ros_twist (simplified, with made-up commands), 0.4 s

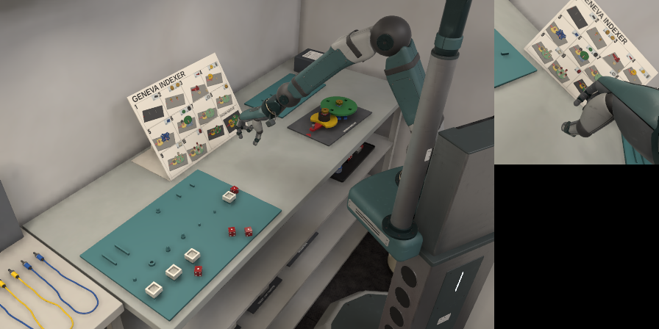R 510 338 88, 8 8 -99, 83 55 11, 26, tips 15 18 125, 15 75 125, 6 43 74. Base. Camera -681 885 960, 73 -33 -60, -42 -91 -1

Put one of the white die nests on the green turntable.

twist: {linear: {x: -0.167, y: 0.178, z: -0.010}, angular: {x: -0.14, y: -0.09, z: 0.62}}
gripper: {position: 0.026}
thumb: {thumb_x: 0.000, thumb_y: 0.000, thumb_z: 0.000}
index: {index_x: 0.000, index_y: 0.000, index_z: 0.000}
middle: {middle_x: 0.000, middle_y: 0.000, middle_z: 0.000}
cmd_vel: {linear: {x: 0.000, y: 0.000}, angular: {z: 0.000}}
